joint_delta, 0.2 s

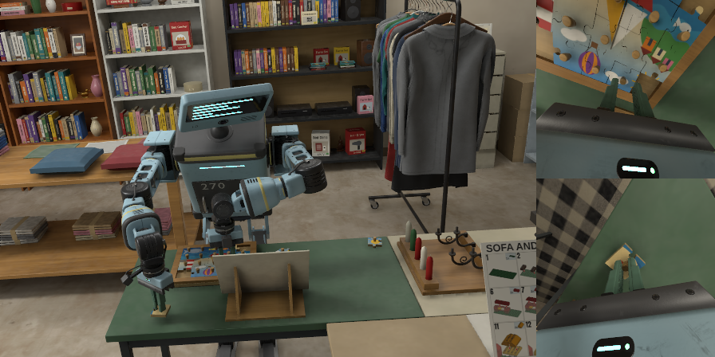R joints 118 8 -90 33 -92 86 -118, 700 -164 48, 0 0 -100, -60 -80 0, 11. L joints 127 17 -101 98 -87 79 93, 485 27 61, 0 0 -100, -22 98 -1, 26. Torso joints 331. Base. Camera 1976 233 962, -93 -3 -38, -1 100 -6

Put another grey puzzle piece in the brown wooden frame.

R524551504642506530531489 L524550505555514510502500 T498 B500500500
